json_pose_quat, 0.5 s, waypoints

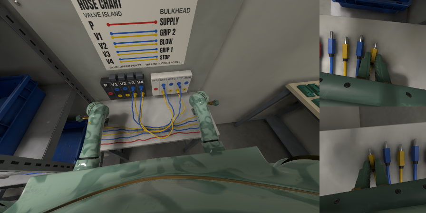R 396 -314 15, 6 -37 -93, -99 -17 0, 12. L 389 322 15, 5 37 -93, 99 -14 0, 11. Base. Camera 99 -8 636, 53 -6 -84, -12 -99 0
{"right": {"position": [0.396, -0.314, 0.015], "rotation": [0.123, 0.750, -0.633, 0.145], "gripper": 0.012}, "left": {"position": [0.389, 0.322, 0.015], "rotation": [0.125, -0.740, -0.645, -0.145], "gripper": 0.011}, "base": [0.000, 0.000, 0.000]}

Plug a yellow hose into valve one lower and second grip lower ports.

{"right": {"position": [0.396, -0.311, 0.037], "rotation": [0.124, 0.757, -0.626, 0.144], "gripper": 0.000}, "left": {"position": [0.390, 0.320, 0.035], "rotation": [0.127, -0.746, -0.638, -0.143], "gripper": 0.000}}
